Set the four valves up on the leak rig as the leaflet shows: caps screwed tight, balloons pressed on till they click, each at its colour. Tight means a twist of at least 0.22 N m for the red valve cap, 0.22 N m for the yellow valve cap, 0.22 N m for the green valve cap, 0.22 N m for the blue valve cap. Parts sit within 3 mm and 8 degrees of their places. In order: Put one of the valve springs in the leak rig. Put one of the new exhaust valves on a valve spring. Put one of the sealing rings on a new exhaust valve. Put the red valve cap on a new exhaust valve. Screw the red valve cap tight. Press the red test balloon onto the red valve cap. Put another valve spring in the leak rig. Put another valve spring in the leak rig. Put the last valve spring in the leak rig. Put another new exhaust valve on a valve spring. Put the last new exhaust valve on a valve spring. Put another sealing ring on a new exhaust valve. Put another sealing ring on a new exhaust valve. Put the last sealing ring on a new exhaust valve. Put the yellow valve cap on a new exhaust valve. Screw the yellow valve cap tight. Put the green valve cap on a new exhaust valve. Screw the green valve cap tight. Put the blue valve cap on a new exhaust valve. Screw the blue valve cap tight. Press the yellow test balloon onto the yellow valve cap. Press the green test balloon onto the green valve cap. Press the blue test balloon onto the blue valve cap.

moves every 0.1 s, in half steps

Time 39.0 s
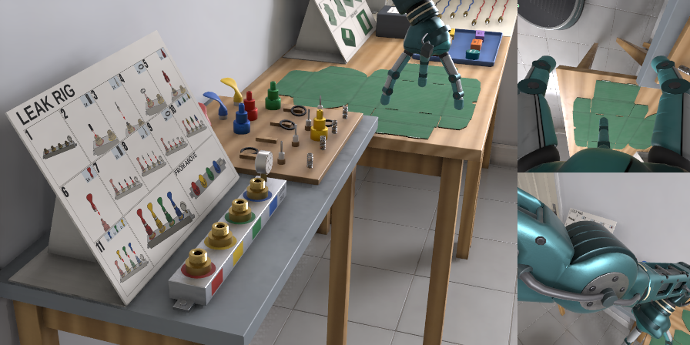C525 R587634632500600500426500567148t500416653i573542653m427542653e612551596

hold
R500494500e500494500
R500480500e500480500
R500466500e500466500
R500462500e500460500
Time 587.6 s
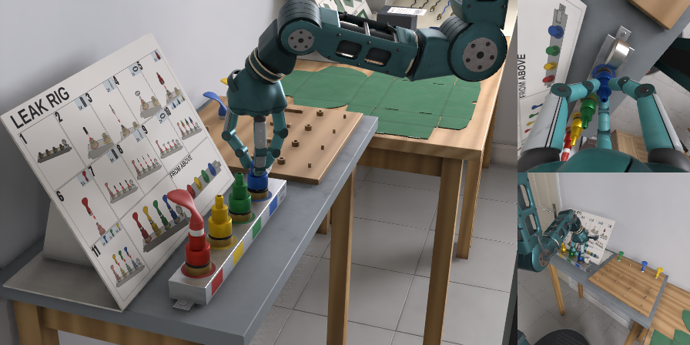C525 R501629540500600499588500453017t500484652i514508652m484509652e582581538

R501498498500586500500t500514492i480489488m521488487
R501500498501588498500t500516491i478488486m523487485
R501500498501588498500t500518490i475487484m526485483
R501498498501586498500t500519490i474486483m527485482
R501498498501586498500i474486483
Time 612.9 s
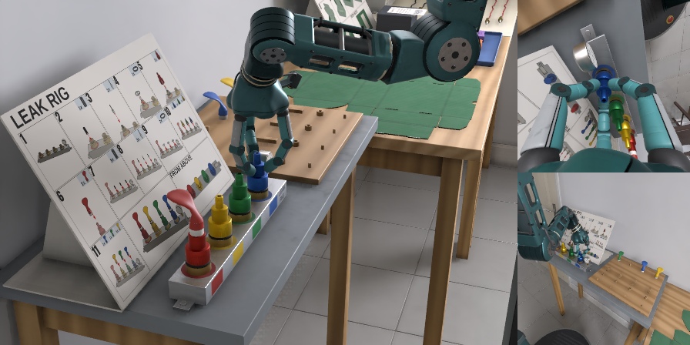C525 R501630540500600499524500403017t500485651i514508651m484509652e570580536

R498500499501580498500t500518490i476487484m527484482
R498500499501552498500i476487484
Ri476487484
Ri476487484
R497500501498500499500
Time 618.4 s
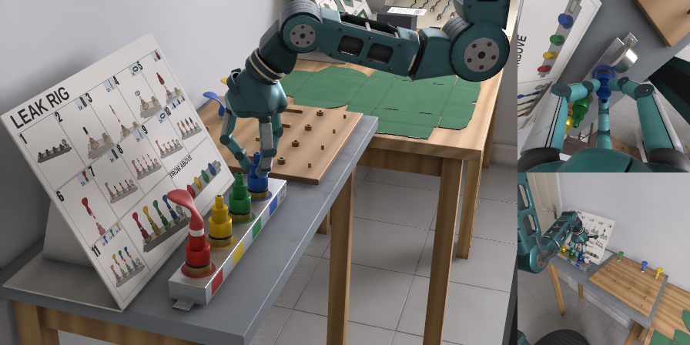C525 R500630540501600500598499481016t500485651i514508652m484509652e583581538

Rt500518490i476487484m527484482
Ri476487484
R500496500500506500500i475487483m528484481
R501496498500534500500
R501498498500564500500i475487484
R501498498500582500500i475487484
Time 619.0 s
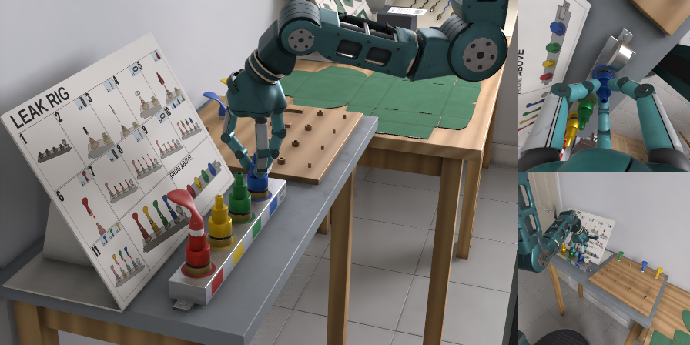C525 R501630540501600500592499460016t500485651i513508652m484509652e582581538

R501496498500586500500i475487484
R501496498502588501500i475487483
R499498497502588501500i475488483
R498498499500588500500i475488483
R498498499500586500500i475488483
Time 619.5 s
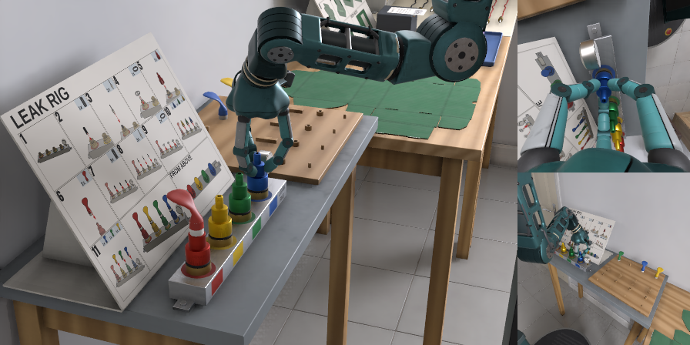C525 R501630540500600499539500408016t500485651i513508652m484509652e572580536

R498498499501586498500i475488483
R498498499501582498500i475488483
R498498499501554498500i475488483
R497498501500522500500i475488484
Ri475488484
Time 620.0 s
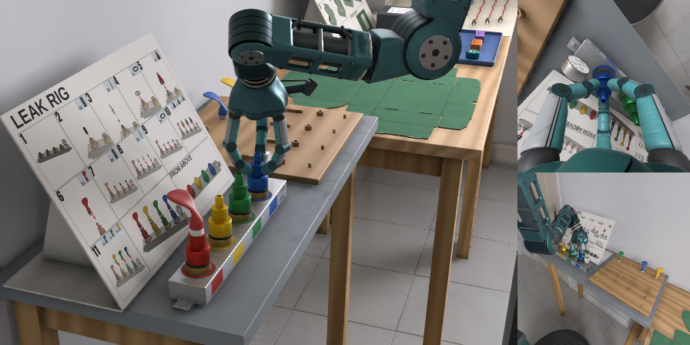C525 R501630540500600500487500401016t500485651i513508652m484509652e563579535

Ri475488483
Rt500514492i480491488m522487487
Rt500505498i493497497m508495497
Rt500499500i501500500m499500500
Rt500499500
Rt500498499i501500499m499501499
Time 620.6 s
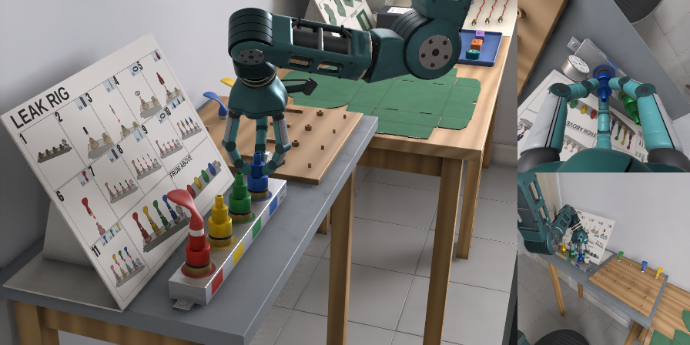C525 R501630540500600500486500401020t500483652i516509653m482510653e563579535

Rt500498499i501500499m498501499
Rt500495500i504502499m496502500
Rt500495501i504502500
Rt500496501i504502500m498501500
Rt500497501
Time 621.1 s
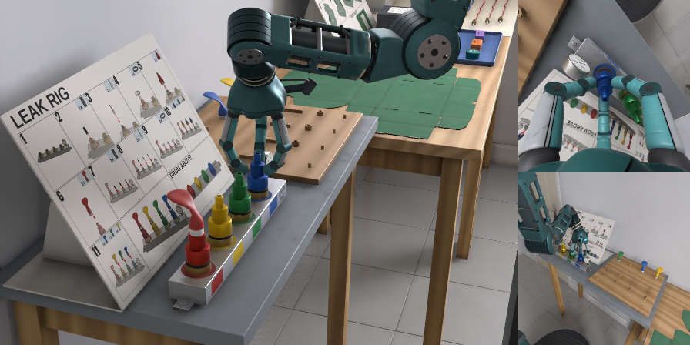C525 R501630540500600500486500401030t500478652i520512652m479512653e563579535

Ri501500501
hold
R500500500500496500500i499500500
R500500500500468500500
R500500500500436500500
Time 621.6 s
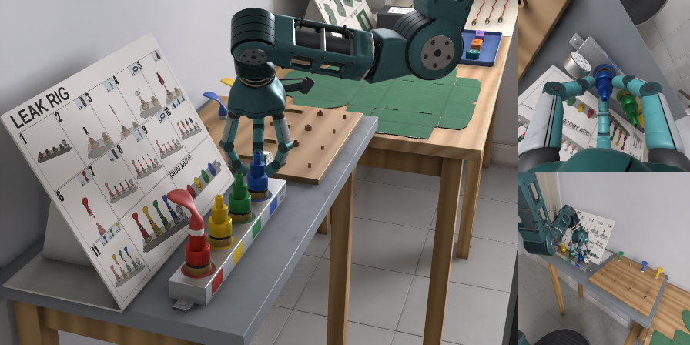C525 R501630540500600500501500400031t500476652i521512652m479512652e564579535

R500498500500418500500
R500498500500414500500
R500500500500414500500
R500500500499414502500
R500500500499414502500
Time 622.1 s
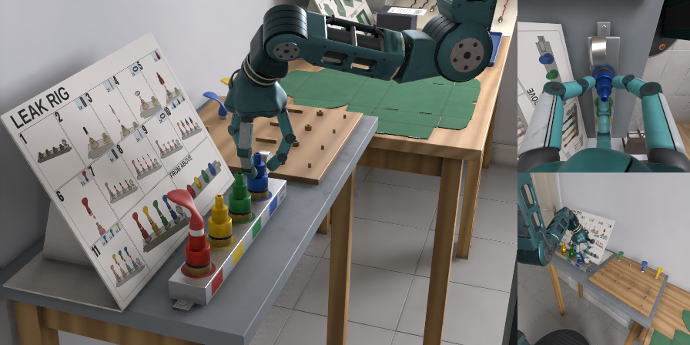C525 R500630540501600500570499428031t500476652i520512652m479512652e576581537

R499500502499414502500
R500500500499416502500
R500498500501420503500
R499500502501448503500
R499500502
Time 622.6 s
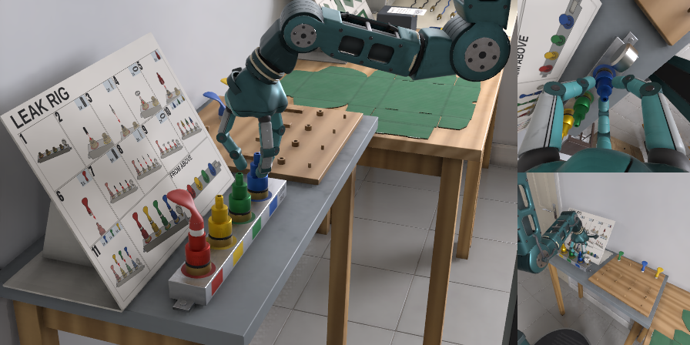C525 R500630540500600500598500479031t500476652i520512652m479512652e583581538

R500500500500496500500
hold
R500500500
Rt500503500i498499500m502499500
Rt500505500i496498500m504498500
hold
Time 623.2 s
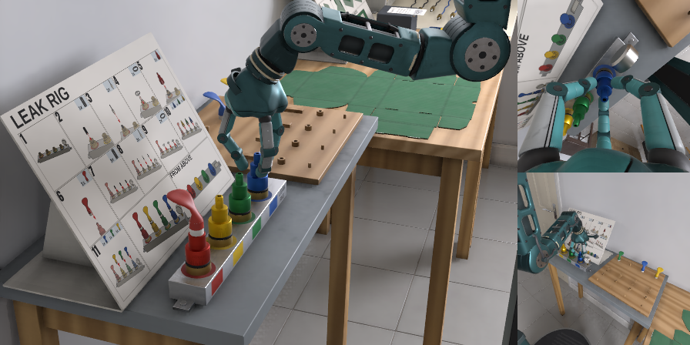C525 R500630540500600500598500481026t500480652i518511652m481511652e583581538

Rt500505500i496498500m504498500
Rt500505500i496498500m504498500
Rt500505500i496498500m499500500
Rt500503500i500500499
Rt500511494i485491491m516491491
Rt500520488i474485482m528484482
